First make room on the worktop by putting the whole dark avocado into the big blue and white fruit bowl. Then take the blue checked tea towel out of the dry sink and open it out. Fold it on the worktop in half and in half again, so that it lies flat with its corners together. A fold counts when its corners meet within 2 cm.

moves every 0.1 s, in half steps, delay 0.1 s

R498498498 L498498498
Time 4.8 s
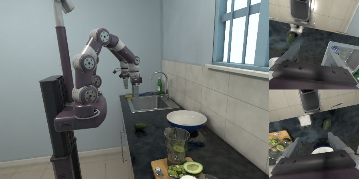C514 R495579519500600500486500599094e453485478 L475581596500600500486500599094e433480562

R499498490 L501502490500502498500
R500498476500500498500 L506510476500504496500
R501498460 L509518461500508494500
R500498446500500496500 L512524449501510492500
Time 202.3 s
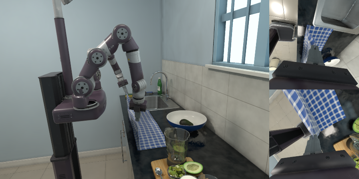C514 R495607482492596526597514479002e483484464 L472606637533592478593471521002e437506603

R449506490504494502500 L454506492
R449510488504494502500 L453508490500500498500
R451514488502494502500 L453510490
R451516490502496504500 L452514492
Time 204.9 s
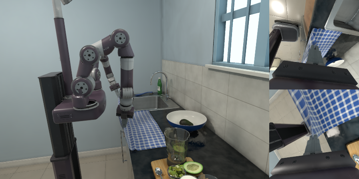C514 R477614480486595528598518487002e481490462 L455614635535591477593470523002e427508605

R540508505498506498500 L540506505502502502500
R542510505496506498500 L542508505
R540510503496506500500 L542508505
R540510503498506500500 L540510503
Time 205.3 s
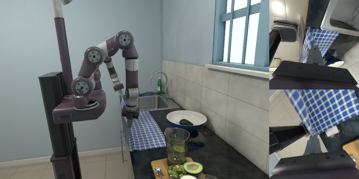C514 R485616481488596526597517482002e486492465 L464616637533591477593471521002e433511606

R540510503498508500500 L540510503502500500500
R540510501498508500500 L540508505502500502500
R542510501498510500500 L540510505502500502500
R542512503496510502500 L540512505
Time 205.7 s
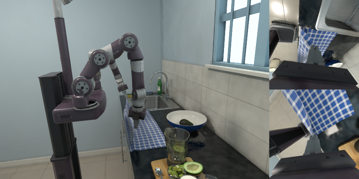C514 R495619482488596525596518477002e491495466 L474619638532592477594472521002e439515608

R542514503496510502500 L540514505502500500500
R540518503498510502500 L536516505502500502500
R536520503498508502500 L534520503502500502500
R534524503496508502500 L534522501502500502500
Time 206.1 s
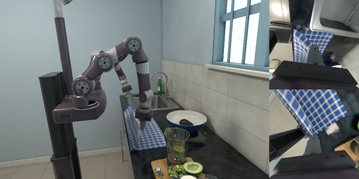C514 R504623484488597523593519469002e496499467 L482623640530593478594474521002e444519609

R532528503496508502500 L532524501502500502500
R532528503498508502500 L530526500
R532530503498508502500 L530528500502502502500
R530532502498508502500 L530530502
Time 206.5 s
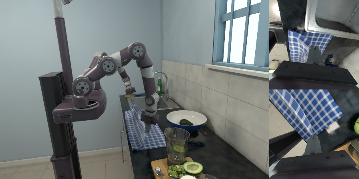C514 R512629485487597521591520463002e500506468 L490629641529593478595476520002e450526610

R530532502498508502500 L530532502504500502500
R528532500496510502500 L530532502504500502500
R528530500496510502500 L528530504504500502500
R530526500498508502500 L530528502502500502500
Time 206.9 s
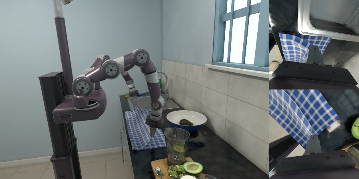C514 R519636486486597520587522457002e504515470 L497636642526594479596478519002e455534611

R532522501498506502500 L532522503502500502500
R534522501498504502500 L534520503502500502500
R534520501498504502500 L534518503502500502500
R530516500498504502500 L530514504
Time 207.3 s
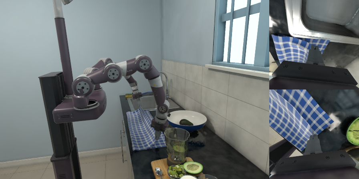C514 R526642486484597518585523452002e507523470 L505642643524595480596480519002e460543611

R526512500500502502500 L526510506500500500500
R520506500 L520506504
R514502499500502500500 L512502501500500500500
R506502499 L504500498
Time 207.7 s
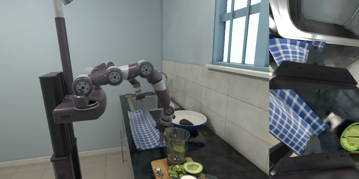C514 R533645487483597518584524451002e508529470 L511645644522595480597481518002e463551611

L500496498502500500500
hold
hold
hold
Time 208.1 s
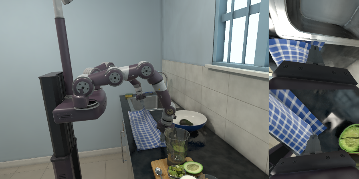C514 R534646487483597518583524450002e509530470 L512646644522596480597481518002e464551610

L498498498
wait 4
R500498498 L500498498
R504498498 L502498498
R506500499 L504500498
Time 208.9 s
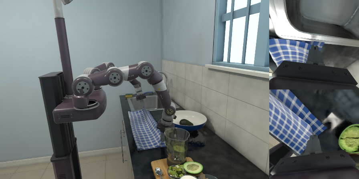C514 R534646487483597518583524450002e509530470 L512646644522596480597481518002e464552610

R508502501 L508502499500500502500
R510504501 L510502501
R512506501 L510504501
R512504499 L512504499
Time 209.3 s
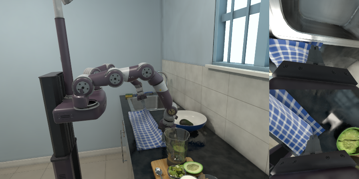C514 R536647488483597518583524450002e509532470 L515647645521596480597483518002e465555610

R512504499 L512502499500500500500
R512504499 L510500499
R510502501 L508500497500500502500
R506502500 L506500497
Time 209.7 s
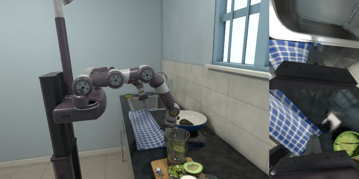C514 R539648488482597518583524450002e509535470 L518648645521596480597483518002e466560610

R504500498 L504500498
hold
R498498498
L496496496
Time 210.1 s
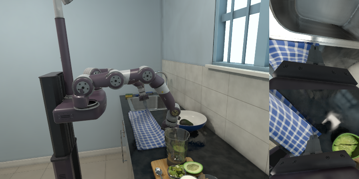C514 R540648488483597518583524450002e510537470 L519648646520596480597484518002e467565609

hold
hold
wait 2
L496496496
hold
